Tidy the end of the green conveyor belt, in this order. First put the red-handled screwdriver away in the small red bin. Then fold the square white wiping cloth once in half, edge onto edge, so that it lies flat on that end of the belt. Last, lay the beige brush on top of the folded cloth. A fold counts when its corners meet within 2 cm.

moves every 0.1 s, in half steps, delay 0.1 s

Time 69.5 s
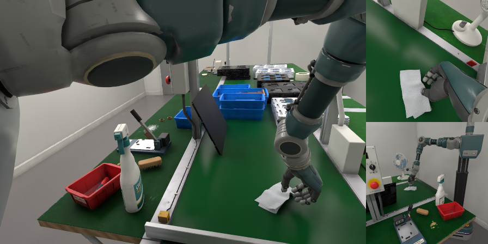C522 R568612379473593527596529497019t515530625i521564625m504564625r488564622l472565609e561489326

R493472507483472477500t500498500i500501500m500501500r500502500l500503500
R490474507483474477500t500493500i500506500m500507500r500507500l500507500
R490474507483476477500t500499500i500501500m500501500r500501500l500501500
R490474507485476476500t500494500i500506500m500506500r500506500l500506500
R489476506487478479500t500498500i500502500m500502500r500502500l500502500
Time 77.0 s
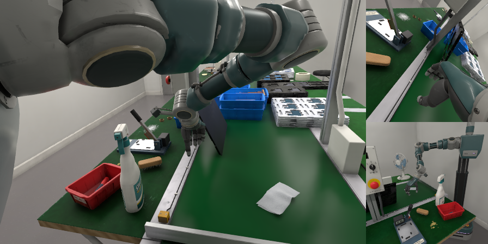C522 R494597427501600500514500599063t515508625i521585625m504586625r487586621l472589609e545506355

R404502551501462501500
R404504545500462500500
R405508541501462499500
R411526527503466500500
R421544511501472501500
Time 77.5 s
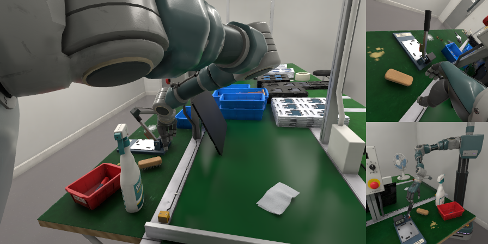C522 R469598441501600500480500598064t515508625i521586625m504586625r487587621l472589609e530512367

R445550493501482501500
R469542486
R487524487500498500500
hold
hold
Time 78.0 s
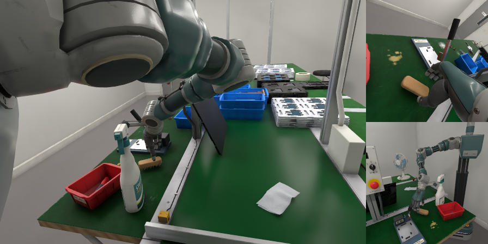C522 R456609441500600500467500594064t515508625i521586625m504586625r487587621l472589609e521519371

hold
R494518491500498500500
R490536487500496500500e484514504
R492544489e482516504
R496534496
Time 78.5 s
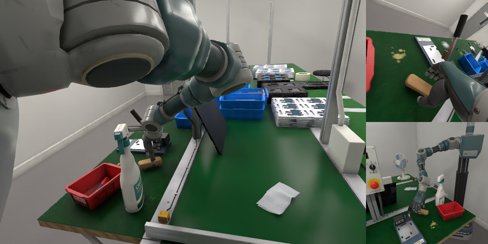C522 R455614439500600500465500594064t515508625i521586625m504586625r487587621l472589609e520521371

R500522494
hold
hold
R497498497t500502500i500497500m500497500r500497500l501499500
Rt500505500i500495500m500495500r500495500l501496500
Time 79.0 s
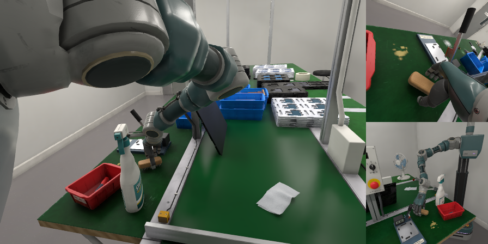C522 R455617439500600500465500594064t515508625i521586625m504586625r487587621l472589609e518523372

Rm500495500r500495500
R500498497t500504500i500495500m500495500r500495500l500496500
Rt500504500i500495500m500495500r500495500l499496500
Rt500504500i500495500m500495500r500495500
Rt500504500i500495500m500495500r500495500l500497500
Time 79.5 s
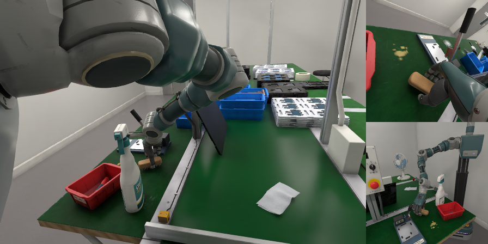C522 R455618439500600500465500594050t515514625i521578625m504579625r487579621l473582610e518523372

Rt500504500i500495500m500495500r500495500l500497500
Rt500504500i500495500m500495500r500495500l500496500
Rt500504500i500495500m500495500r500495500
Rt500504500i500495500m500495500r500495500l500496500
Rt500505500i500495500m500495500r500495500l500496500
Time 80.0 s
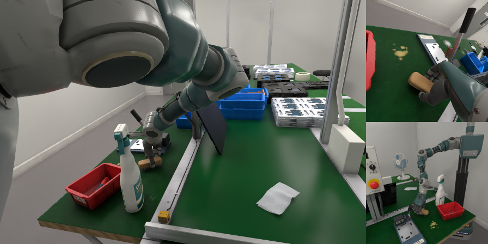C522 R455618439500600500465500594037t515519625i521570626m504571625r488571621l472577610e518523372

Rt500501500i500494500m500495500r500495500l500496500
Rt500503499i500498499m500499499r500494500l500495500
Rt500510498i499496499m500499499r500499500l500491500
Rt501519496i499494498m500498499r500499500
Rt501520496i500492498m500496499r500498499
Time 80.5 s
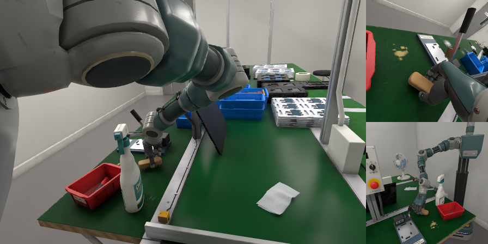C522 R455618439500600500465500594033t516520624i521568625m504568625r487567622l472568610e518523372

Ri500490498m500495499l500498500
Rt500517496i500489497m501494498
Rl500499500
Rt500518496
hold
hold
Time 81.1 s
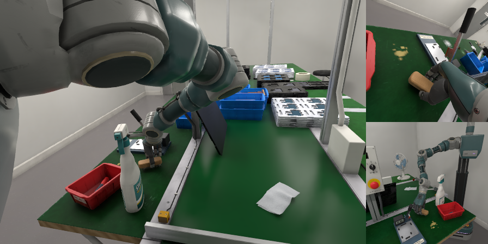C522 R455618439500600500465500594031t516522624i521568625m504567625r487567622l472564610e518523372

R499498496
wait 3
R510474501500502500500
R520450506500504500500
R534432509501508501500
R545434503500510500500
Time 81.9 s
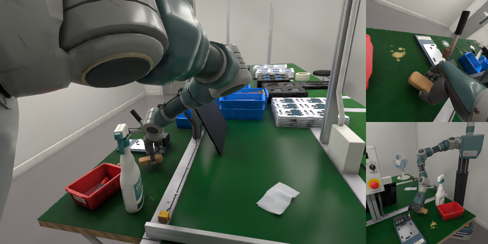C522 R457613440500600500466500594031t516521625i521567625m504567625r487567622l472564610e520520371

R568442495500512500500
R588458480500512500500
R605474469500514500500
R609484465500514500500t499518496i500491498
R608490461500512500500
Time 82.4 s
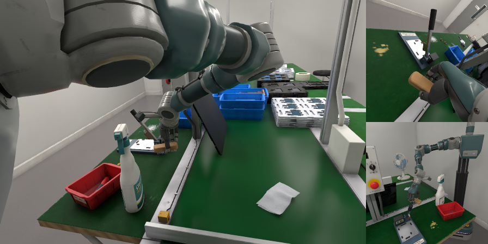C522 R476601438500600501476499597031t516521625i521567625m504567625r487567622l472564610e535511363

R606492456500508500500
R606496451499502499500
R605496447500496500500
R601498442500490500500
R599502438501486499500
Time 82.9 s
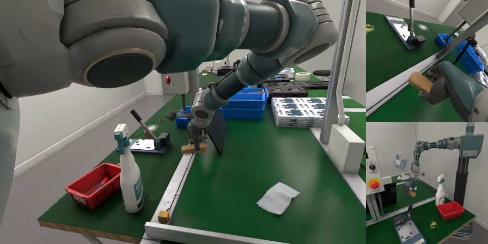C522 R503599427500600500481500598031t516522624i521568626m504567625r487567622l472564610e549502349

R595504434500482500500
R589504434500480500500
R562502452500484500500
R533502470500490500500
R517502483500494500500
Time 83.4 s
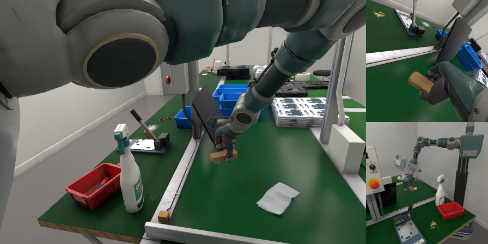C522 R527600413500600501467499594031t516521624i521568626m504567625r487567622l472564610e556490338

R516500484500496497500
R514500483500496497500e487476518
R511502483500494500500e484478524
R513504482500494500500e487482518
R511502480500494500500e493490510
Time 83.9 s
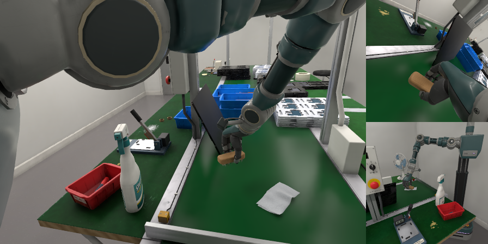C522 R532600410500600501462500593031t516522624i521568626m504567625r487567622l472564610e554485341

R516500482500496500500
R520500480500494500500
R543504461500486500500
R571504441501478499500
R591506430501474499500
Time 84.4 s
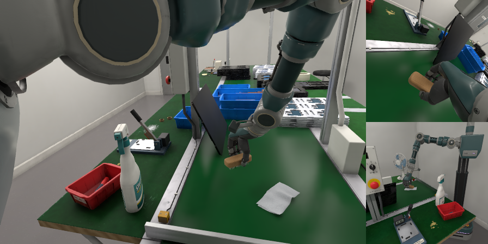C522 R538601405500600500456500590031t516522624i521568626m504567625r487567622l472564610e552482343

R591508430500474500500
R581524437500476500500
R568540446500480500500
R543550466500488500500m499496499r501497499
R518548482499494499500
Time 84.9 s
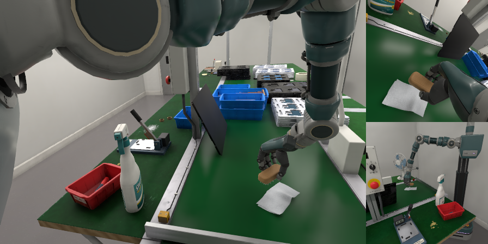C522 R560606389500600501438499578031t516522624i521568626m504567625r487567622l472564610e552485344

R503530494
R500510497
hold
hold
R499500499
R501502496
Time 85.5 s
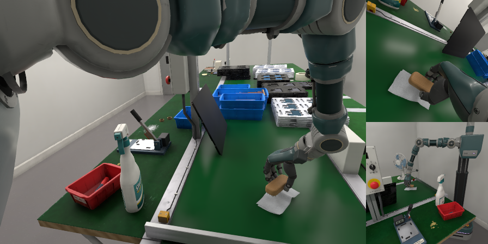C522 R563613386500600500436500577031t515522624i521568626m503568625r488567622l472564610e553492344

R503504492
R504504490
R504506490
R504508493
R501510496
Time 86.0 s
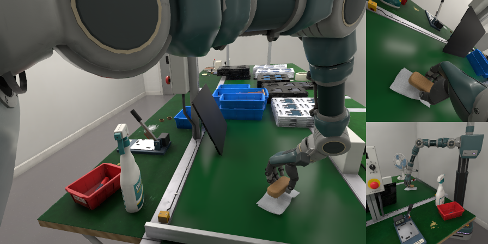C522 R564614385500600500436500577031t515522624i521568626m503568625r488567622l472564610e553494344

R497508497
R499508499
R499508499
R499508499
R497508497
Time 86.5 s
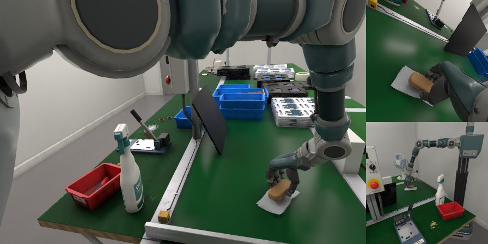C522 R564617385500600500436500577031t515522624i521568626m503568625r488567622l472564610e553497344

R497508497
R497506497
R497498497
hold
hold
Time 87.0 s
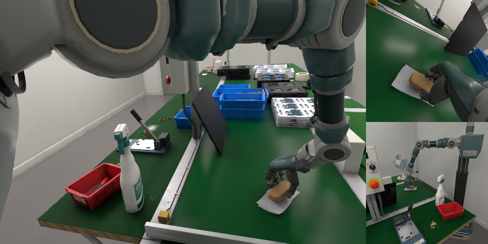C522 R564618385500600500436500577031t515522624i521568626m503568625r488567622l472564610e553498344

R499498499
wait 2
Rt500509498i500495499m500498499r500499500
Rt500501500i500499500m500499500r500499500
Rt500499500i500501500m500501500r500501500l500501500
Rt500499500i500502500m500502500r500502500l500502500
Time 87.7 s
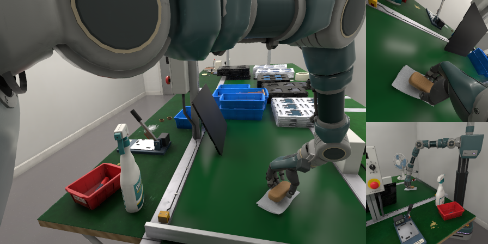C522 R564618385500600500436500577033t515520625i521568626m503568625r488567622l472564610e553497344

Rt500499500i500503500m500503500r500503500l500503500
Rt500498500i500503500m500503500r500503500l500504500
Rt500493500i500509500m500509500r500510500l501511500
Rt500491500i500511500m500512500r500512500l500515500
Rt500494500m501510500r500511500l501513499
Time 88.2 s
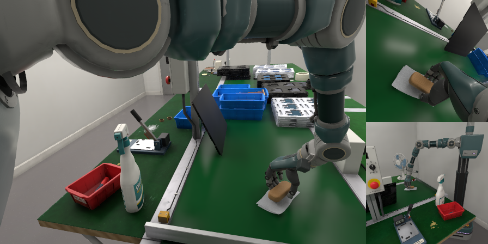C522 R564618385500600500436500577045t515516625i522575626m503575625r488575622l472573610e553497344

Rl500509499
hold
hold
R497488497t500499500i499502500m500501500r500501500l500502500
R497470497
R499448499t500497500i500503500m500503500r500503500l501501501
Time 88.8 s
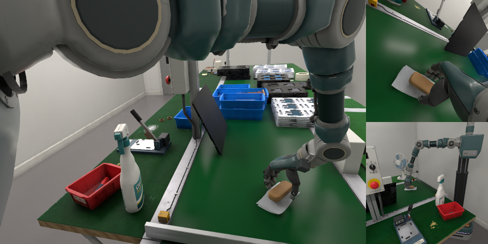C522 R564618385500600500436500577057t515511625i521582626m504583625r488583622l473585609e553497344

R499432499l500500501
R497420497t500495500i500505500m500505500r500505500l500502500
R497414497m500504500r500504500l500502500
R496412499t500495500i500505500m500505500r500505500l500504499
R497414500t500495500i500505500m500505500r500505500l500506498
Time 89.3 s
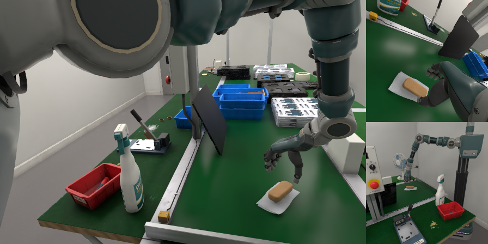C522 R564600385500600500436500577067t515506625i521588626m504588625r488588622l473588609e551480344

R497424500t500494500i500505500m500506500r500506500l500506498
R499442499i500504500m500504500l499506498
R497466497
R497486497
R499496499
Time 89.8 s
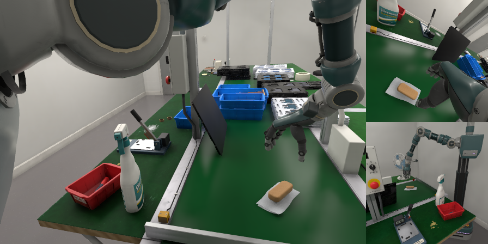C522 R564584385500600500436500577080t515499625i521594626m504594625r488595622l472595607e547466342

hold
hold
hold
hold
hold
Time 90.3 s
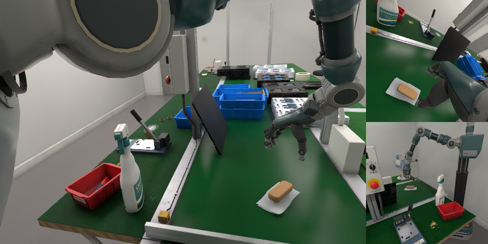C522 R564583385500600500436500577080t515499625i521594626m504594625r488595622l472595607e547466342

R497500500
hold
hold
